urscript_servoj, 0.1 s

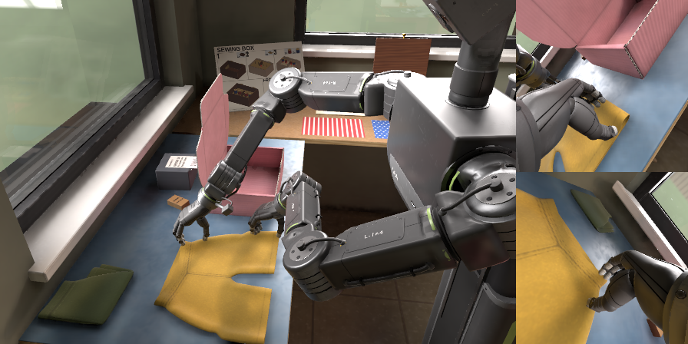R joints 83 42 -119 89 -139 34 -109, 583 -200 27, 0 0 -100, 98 19 0, 46, tips 13 10 104, 18 69 105, 3 69 106, -10 69 102, -23 71 92. L joints 55 -11 -97 83 20 -74 74, 380 -226 28, 0 0 -100, -87 49 0, 46, tips 13 -10 104, 18 -68 105, 3 -69 106, -10 -69 102, -23 -71 92. Torso joints 724. Base. Camera 422 642 753, -1 -85 -52, -100 2 -1
servoj([1.4478, 0.7270, -2.0788, 1.5523, -2.4249, 0.5951, -1.8965]) # right
rq_move(111) # right
set_thumb([0.013, 0.010, 0.104]) # right
set_index([0.018, 0.069, 0.105]) # right
set_middle([0.003, 0.069, 0.106]) # right
set_ring([-0.010, 0.069, 0.102]) # right
set_little([-0.023, 0.071, 0.092]) # right
servoj([0.9539, -0.1900, -1.6923, 1.4458, 0.3449, -1.2919, 1.2943]) # left
rq_move(109) # left
set_thumb([0.013, -0.010, 0.104]) # left
set_index([0.018, -0.068, 0.105]) # left
set_middle([0.003, -0.069, 0.106]) # left
set_ring([-0.010, -0.069, 0.102]) # left
set_little([-0.023, -0.071, 0.092]) # left
set_torso([0.724])
set_base([0.000, 0.000, 0.0000])

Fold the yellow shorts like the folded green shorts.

servoj([1.4248, 0.7146, -2.0751, 1.5260, -2.4403, 0.5825, -1.8888]) # right
rq_move(112) # right
set_middle([0.003, 0.068, 0.105]) # right
set_little([-0.023, 0.072, 0.092]) # right
servoj([0.9418, -0.1978, -1.6998, 1.4163, 0.3350, -1.2699, 1.2938]) # left
set_thumb([0.012, -0.010, 0.104]) # left
set_middle([0.003, -0.068, 0.105]) # left
set_ring([-0.010, -0.070, 0.102]) # left
set_little([-0.023, -0.072, 0.092]) # left
set_base([0.000, 0.000, -0.0001])
